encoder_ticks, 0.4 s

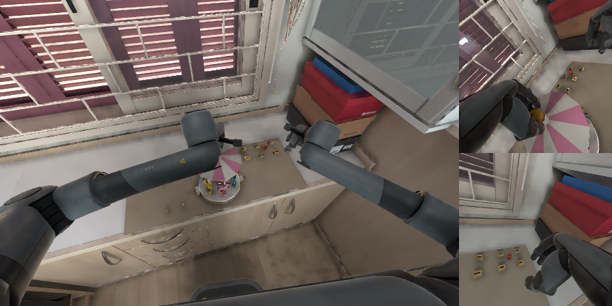R joints 12 61 -33 114 21 -61 90, 582 -297 185, 17 26 -95, 84 -54 0, 34, tips 16 22 124, 26 72 125, 6 72 124, -13 40 66. L joints 47 36 -62 115 25 -83 66, 536 -16 246, 0 1 -100, -97 23 0, 26, tips 15 -26 123, 25 -69 125, 6 -67 124, -13 -41 58. Torso joints 731. Base. Camera 126 -8 730, 63 -7 -78, -12 -99 0
2180,2743,1671,3340,2289,1356,3069,34,16,22,124,26,72,125,6,72,124,-13,40,66,2586,2455,1343,3359,2332,1106,2803,26,15,-26,123,25,-69,125,6,-67,124,-13,-41,58,731,0,0,2048

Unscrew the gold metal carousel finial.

2180,2742,1670,3339,2289,1356,3069,34,16,22,124,26,72,125,6,72,124,-13,40,66,2656,2579,1364,3323,2773,1403,2147,37,16,-20,123,25,-73,125,6,-73,124,-13,-40,65,731,0,0,2048
